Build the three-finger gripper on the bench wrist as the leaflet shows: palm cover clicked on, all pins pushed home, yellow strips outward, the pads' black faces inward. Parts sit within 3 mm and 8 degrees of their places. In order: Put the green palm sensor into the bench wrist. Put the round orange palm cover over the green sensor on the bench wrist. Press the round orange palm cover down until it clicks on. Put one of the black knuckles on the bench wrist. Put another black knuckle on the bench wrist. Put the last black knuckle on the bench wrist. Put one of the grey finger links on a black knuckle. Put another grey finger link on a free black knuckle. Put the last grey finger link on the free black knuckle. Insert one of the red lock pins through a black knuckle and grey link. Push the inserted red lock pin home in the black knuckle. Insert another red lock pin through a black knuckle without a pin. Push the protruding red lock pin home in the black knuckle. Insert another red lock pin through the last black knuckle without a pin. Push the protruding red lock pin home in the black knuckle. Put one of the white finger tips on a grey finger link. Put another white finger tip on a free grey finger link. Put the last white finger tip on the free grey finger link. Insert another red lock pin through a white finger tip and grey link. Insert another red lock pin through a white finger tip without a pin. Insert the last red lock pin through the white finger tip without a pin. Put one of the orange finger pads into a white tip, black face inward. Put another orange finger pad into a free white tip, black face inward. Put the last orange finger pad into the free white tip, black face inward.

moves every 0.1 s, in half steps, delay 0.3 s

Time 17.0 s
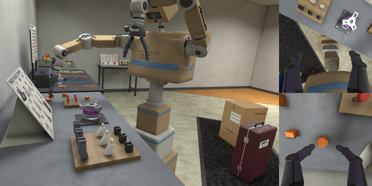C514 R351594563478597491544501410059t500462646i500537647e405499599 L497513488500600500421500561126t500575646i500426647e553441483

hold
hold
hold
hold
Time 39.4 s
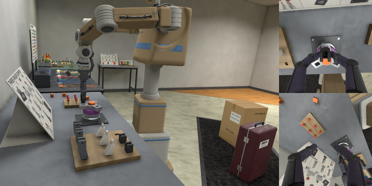C514 R414546553494597478596500472047t500468646i500532647e432470618 L430572491499600500459500591021t500519645i500481646e465476458

L504508500
L502506499
L504502499
hold
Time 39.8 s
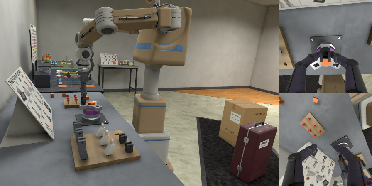C514 R414546553494597478596500472047t500468646i500532647e432470618 L430575491500600499459501591021t500519645i500481646e464477461

hold
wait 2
L502504499499502498500
L502510499
L503510501
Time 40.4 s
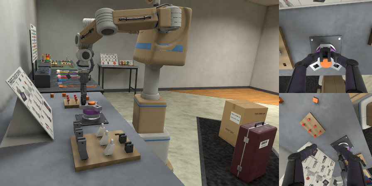C514 R414546553494597478596500472047t500468646i500532647e432470618 L430576491500600499459501591021t500519645i500481646e465478461

L504506500
L504500499
hold
hold
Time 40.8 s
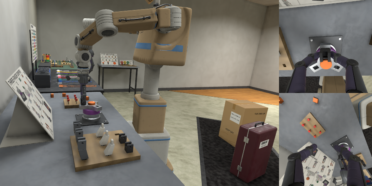C514 R414546553494597478596500472047t500468646i500532647e432470618 L430578491501600498460502591021t500518645i500481646e464480463

Lt500486494i500522491
Lt500501500i500501500
Lt500502500i500498500
Lt500504500i500496500
Lt500509500i500491500
Lt500510500i500490500
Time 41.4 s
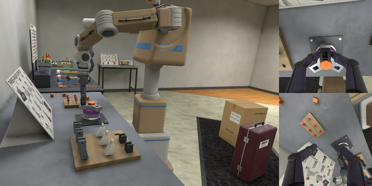C514 R414546553494597478596500472047t500468646i500532647e432470618 L430578491501600498460502591024t500520645i500480646e464480463

Li500493500
Lt500503500i500497500
L503488501
L502472499
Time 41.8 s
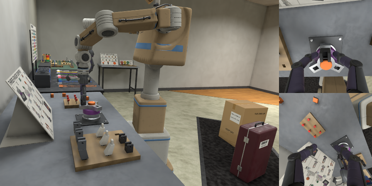C514 R414546553494597478596500472047t500468646i500532647e432470618 L430578491501600498460502591042t500530645i500471646e464480463

L506458493
L514446486
L533446470
L557458447
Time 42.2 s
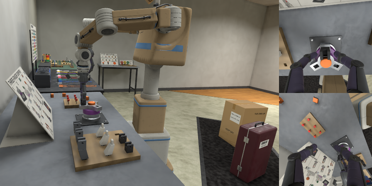C514 R414546553494597478596500472047t500468646i500532647e432470618 L430575491501600498460502591045t500531645i500469646e464478462

L576476427
L582492420
L585504417
L590510413
